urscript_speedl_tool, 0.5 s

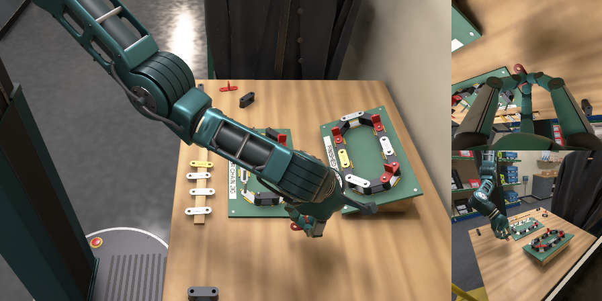R 169 676 472, -1 99 12, -79 7 -61, 1, tips 0 -9 152, 7 4 152, -7 4 152. Base. Camera 752, 0 70 71, 100 -1 0

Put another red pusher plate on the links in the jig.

speedl(in_tool([0.000, 0.000, 0.000, 0.00, 0.00, 0.00]), a=5)
rq_move(255)
set_thumb([0.000, 0.000, 0.000])
set_index([0.000, 0.000, 0.000])
set_middle([0.000, 0.000, 0.000])
set_base([-0.048, 0.000, 0.000])
